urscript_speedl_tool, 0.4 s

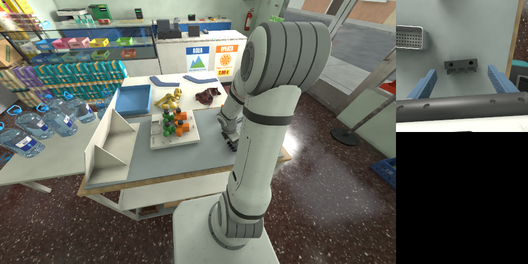R 197 594 464, 32 94 13, 39 -1 -92, 91. Base. Camera 678, 0 74 67, 100 0 0

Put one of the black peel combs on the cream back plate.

speedl(in_tool([0.000, -0.007, 0.094, 0.01, 0.02, 0.00]), a=5)
rq_move(43)
set_base([0.000, 0.000, 0.000])
